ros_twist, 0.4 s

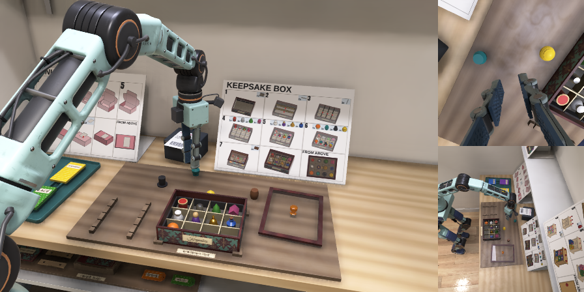R 651 -6 111, -1 0 -100, -56 -83 1, 27. Base. Camera -121 -385 626, 82 31 -48, 36 -93 2

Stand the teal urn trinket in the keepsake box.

twist: {linear: {x: 0.142, y: 0.034, z: -0.053}, angular: {x: 0.00, y: 0.00, z: 0.00}}
gripper: {position: 0.027}
cmd_vel: {linear: {x: 0.000, y: 0.000}, angular: {z: 0.000}}
